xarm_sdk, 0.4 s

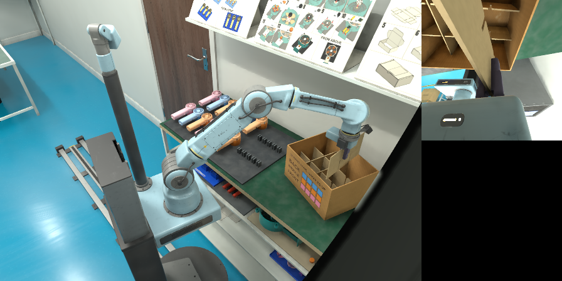R 621 -280 255, -1 0 -100, 20 -98 0, 2. Base. Camera -178 -881 1085, 32 71 -63, 89 -46 -7
arm.set_servo_cartesian([620.7, -280.2, 254.9, 179.9, 0.4, 11.4])
arm.set_gripper_position(26)
base.move(0.0, 0.0, 0.0)

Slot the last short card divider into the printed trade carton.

arm.set_servo_cartesian([619.8, -278.6, 202.3, 180.3, -0.1, 6.1])
arm.set_gripper_position(0)
